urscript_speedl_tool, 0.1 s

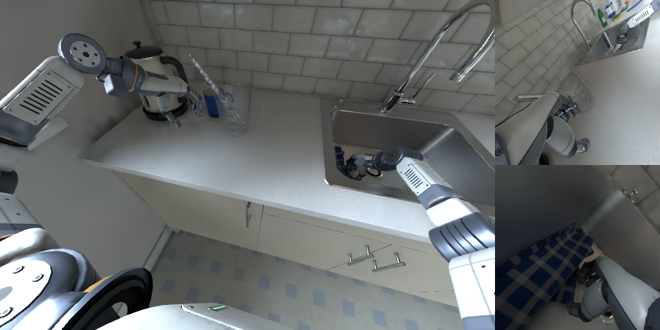R 433 549 405, 5 100 -5, -3 5 100, 40, tips 15 19 124, 21 74 125, 4 74 125, -12 75 122, -27 77 109. L -167 273 400, 14 98 10, -80 18 -58, 50, tips 15 -15 125, 21 -79 125, 4 -79 125, -13 -80 121, -28 -82 109. Head 14 50. Camera 1309, 0 77 64, 100 0 0

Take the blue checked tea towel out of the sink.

speedl(in_tool([0.009, 0.003, -0.030, -0.12, 0.00, -0.08]), a=5) # right
rq_move(149) # right
set_thumb([0.000, 0.000, 0.000]) # right
set_index([0.000, 0.000, 0.000]) # right
set_middle([0.000, 0.000, 0.000]) # right
set_ring([0.000, 0.000, 0.000]) # right
set_little([0.000, 0.000, 0.000]) # right
speedl(in_tool([0.000, 0.000, 0.000, 0.00, 0.00, 0.00]), a=5) # left
rq_move(124) # left
set_thumb([0.000, 0.000, 0.000]) # left
set_index([0.000, 0.000, 0.000]) # left
set_middle([0.000, 0.000, 0.000]) # left
set_ring([0.000, 0.000, 0.000]) # left
set_little([0.000, 0.000, 0.000]) # left
set_head([0.00, 0.00])
